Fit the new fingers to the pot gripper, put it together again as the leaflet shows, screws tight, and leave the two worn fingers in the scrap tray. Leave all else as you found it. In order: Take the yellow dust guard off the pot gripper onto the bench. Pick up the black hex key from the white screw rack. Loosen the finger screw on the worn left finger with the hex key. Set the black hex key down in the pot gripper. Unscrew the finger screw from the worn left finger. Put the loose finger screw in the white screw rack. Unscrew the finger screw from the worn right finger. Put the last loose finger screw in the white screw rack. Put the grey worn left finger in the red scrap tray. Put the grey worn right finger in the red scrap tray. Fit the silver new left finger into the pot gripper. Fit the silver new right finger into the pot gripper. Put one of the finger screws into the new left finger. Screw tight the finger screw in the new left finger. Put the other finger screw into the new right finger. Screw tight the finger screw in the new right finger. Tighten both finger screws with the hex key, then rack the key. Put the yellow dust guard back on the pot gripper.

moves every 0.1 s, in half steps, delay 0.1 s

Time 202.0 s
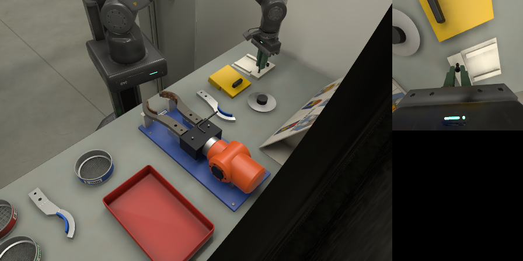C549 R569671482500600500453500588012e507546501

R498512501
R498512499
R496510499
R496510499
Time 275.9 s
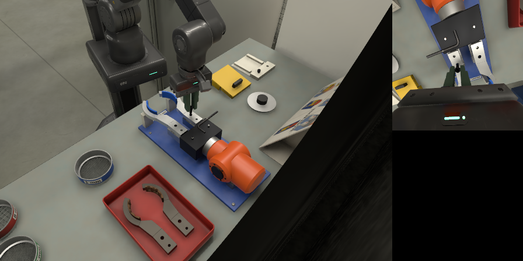C549 R501654406500600500413499451012e470532466

R498506501
R499506502
R499506502
R499508502
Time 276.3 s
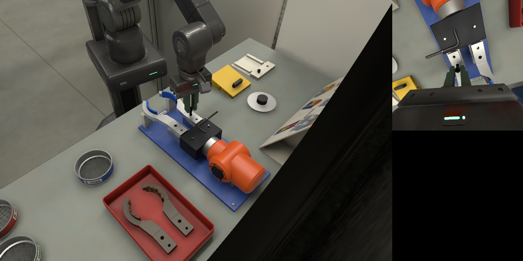C549 R501655406499600500413499451012e470533465

R500508500
R500508500
R498506501
R498506501
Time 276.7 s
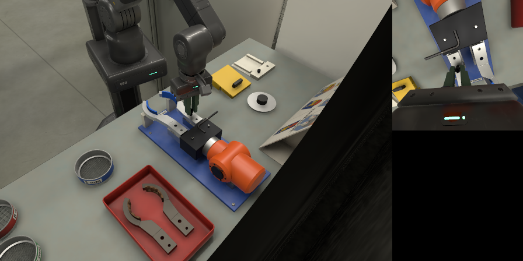C549 R502658406499600500413499451012e471533464

R498504501
R499504502
hold
R499502502
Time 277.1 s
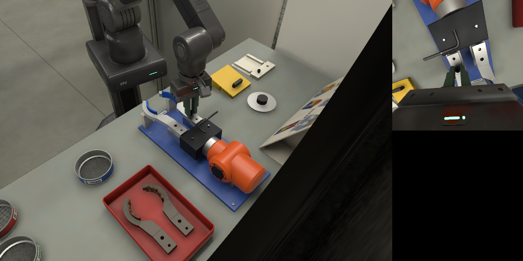C549 R502659406499600500413499451012e472534463

hold
hold
R499502502500520500500
R499500502500546500500
R499500502501574498500
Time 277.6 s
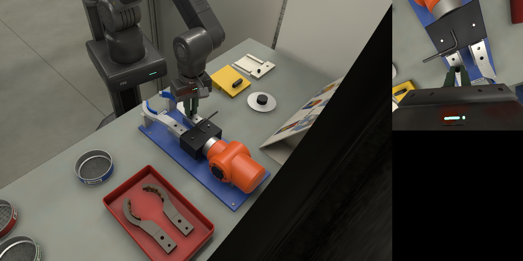C549 R501659406499600500408499461012e472534463

R499500502501594498500
R498500501500602500500
R498500501500604500500
R498502501500604500500
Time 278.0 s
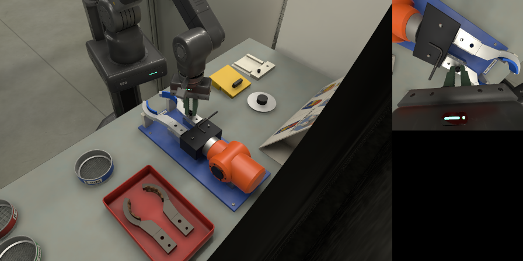C549 R501659406500600500404500528012e472534463

R498502501500604500500
R497500503500606500500
R497500503500606500500
R497500503500604500500
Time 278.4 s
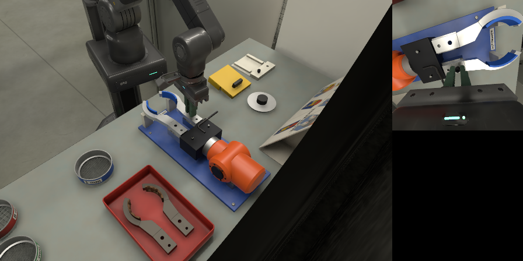C549 R501659406500600500452500588012e472534463

R497500503500604500500
R499500504500604500500
R499500504502604501500
R499500504502604501500
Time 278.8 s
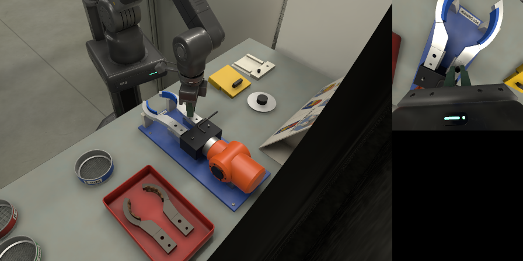C549 R501659406500600499527500596012e472534463

R499500504500604500500
R499500504501604498500
R499500504501606498500
R499500504500606500500
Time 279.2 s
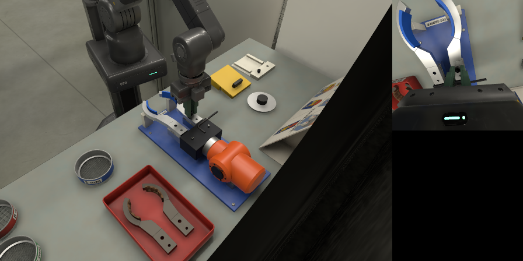C549 R501659406501600500587500550012e472534463

R499500504500604500500
R499500504500604500500
R499500504501604498500
R499500502501604498500
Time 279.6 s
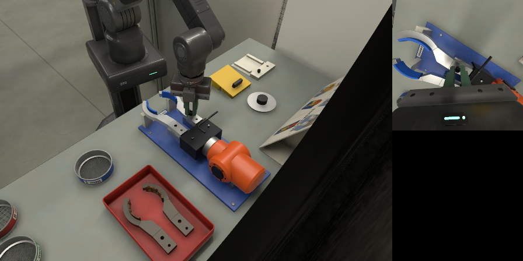C549 R501659406500600499597500474012e472534463

R499500502502604499500
R499500502502604501500
R499502502500606500500
R499502502500606500500
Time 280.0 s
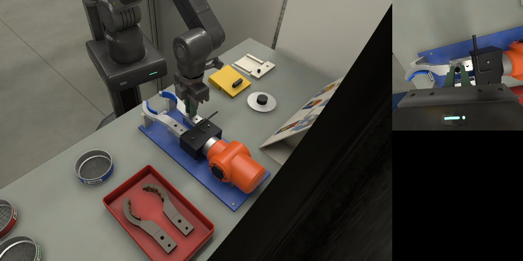C549 R501659406500600500551500414012e472534463

R499502502500604500500
R499502502500604500500
R499502502498600499500
R499502502498582499500
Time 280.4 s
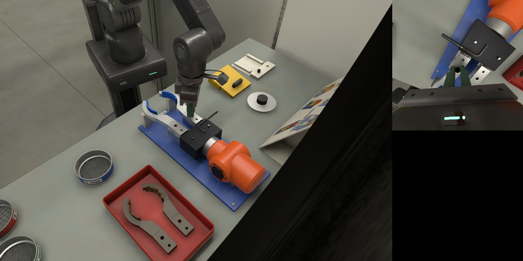C549 R502659406499600500475500403012e472534463

R499502502500560500500
R499500502501534498500
hold
hold
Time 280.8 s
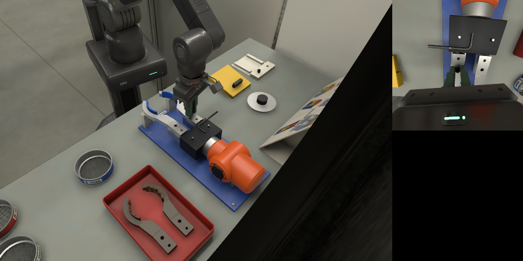C549 R502659406500600500441500419012e472534463

R499500502500498500514
R499500502500498500508
R499500502500500500500
hold
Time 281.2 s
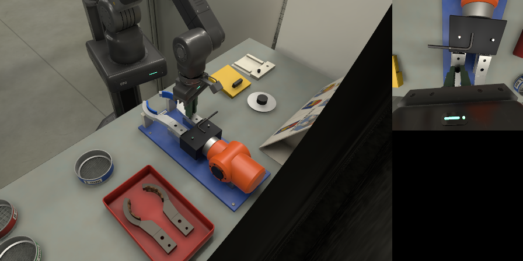C549 R502659406500600500442500419022e472534463

R498500501
hold
hold
R499498502
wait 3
R498498501500478500500
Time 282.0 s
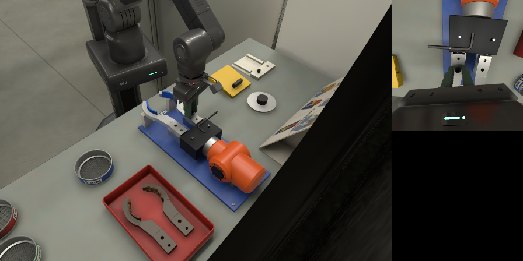C549 R502660406500600500442500419020e472534463

R498498501500452500500
R499498502500426500500
R499500502500408500500
R499500502500398500500
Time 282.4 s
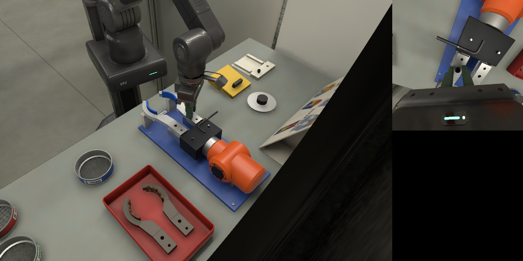C549 R502660406500600500479500402020e472534463

R498500501500396500500
R498498501500396500500
R498498501500396500500
R499498502500396500500
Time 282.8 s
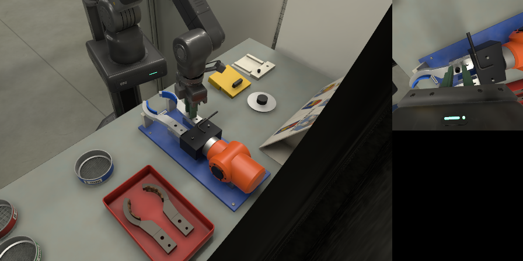C549 R501660406500600500553500415020e472534463

R499498502500396500500
R499498502500394500500
R498498501500394500500
R498500501500396500500
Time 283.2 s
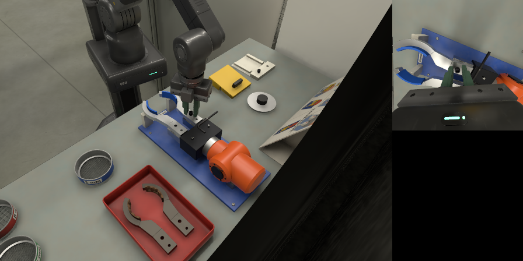C549 R501660406500600500598500478020e472534463

R499500502500396500500
R499498502500396500500
R499498502500396500500
R498498501500396500500
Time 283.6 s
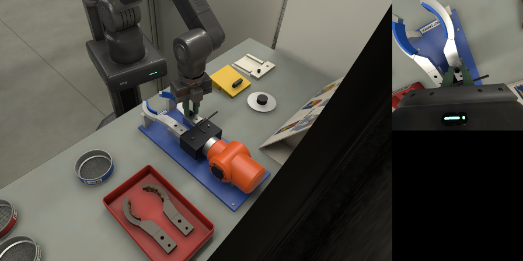C549 R501660406500600500585500552020e472534463

R498500501500396500500
R498498501500396500500
R499498502500394500500
R500498500498394499500
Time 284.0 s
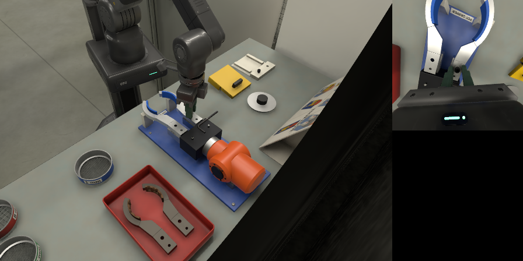C549 R501660406500600501524499597020e472534463

R498500499498396499500
R498498501500396500500
R498498501500396500500
R499498502500396500500
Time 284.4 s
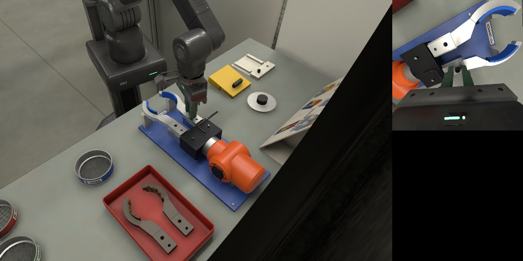C549 R501660406500600500448500586020e472534463

R499498502500396500500
R499500502500396500500
R498500501498396499500
R498498501498394499500
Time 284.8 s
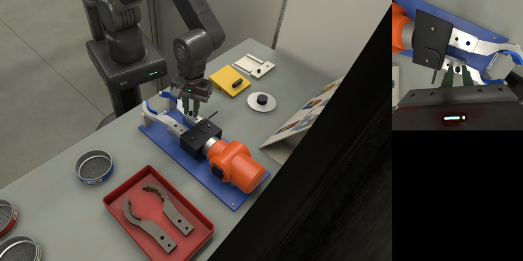C549 R502660406500600500403500525020e472534463

R499498502500398500500
R499498502500418500500
R499500502500440500500
R498498501500468500500
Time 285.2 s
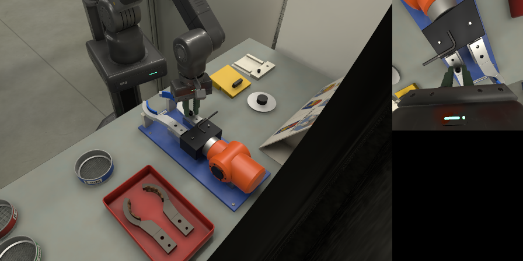C549 R502660406500600500411500455020e472534463

R498498501500490500500
hold
hold
R499500502500500500496
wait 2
